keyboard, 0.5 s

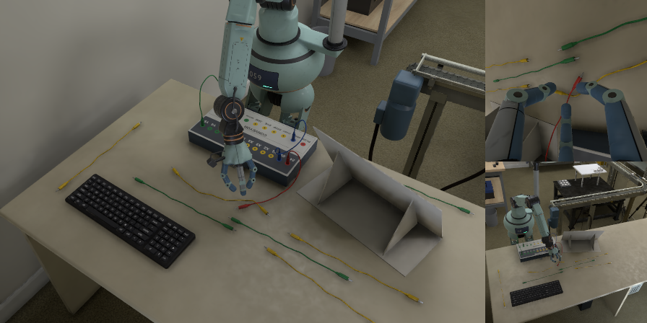R -8 1053 920, 14 90 -40, -15 42 89, 37, tips 0 -26 147, 23 13 147, -23 13 147. Base. Camera 1147, 0 71 70, 100 0 0

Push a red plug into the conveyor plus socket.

> a11 r4 s3 k2 q29 l4
